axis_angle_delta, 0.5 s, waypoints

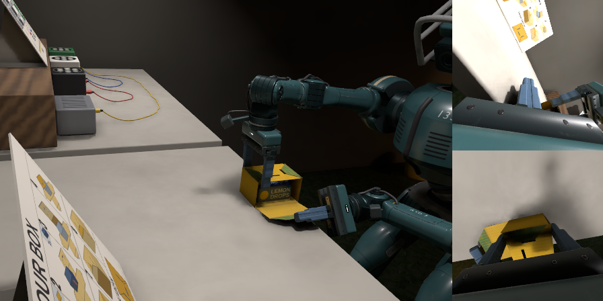R 598 -40 66, 0 0 -100, 0 -100 0, 88. L 560 112 30, 100 0 0, 0 -62 78, 0. Base. Camera 1059 760 474, -40 -85 -36, -92 39 9

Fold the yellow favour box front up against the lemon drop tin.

right position: 0.1 0.0 0.0; rotation: 0.08 0.17 -0.98 0.4; gripper: 8.6
left position: 0.0 -0.3 -1.0; rotation: 1.00 0.03 0.00 5.7; gripper: 0.2
base: 0.0 0.0 0.0
